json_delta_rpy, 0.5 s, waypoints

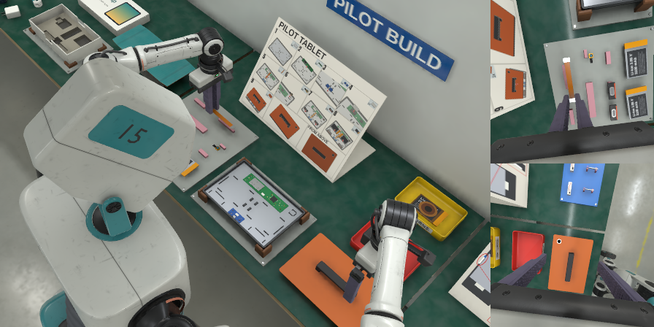R 502 -301 165, 0 0 -100, -99 -12 0, 128. L 562 413 56, 0 -1 -100, -99 -11 0, 15. Base. Camera -70 -549 1313, 37 47 -80, 80 -60 3

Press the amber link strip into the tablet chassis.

{"right": {"position": {"x": 0.1, "y": 0.1, "z": -0.1}, "rotation": {"roll": -0.1, "pitch": 0.0, "yaw": 0.1}}, "left": {"position": {"x": -13.0, "y": -30.7, "z": 19.4}, "rotation": {"roll": -0.1, "pitch": 0.1, "yaw": 4.1}, "grip": 0.07}}
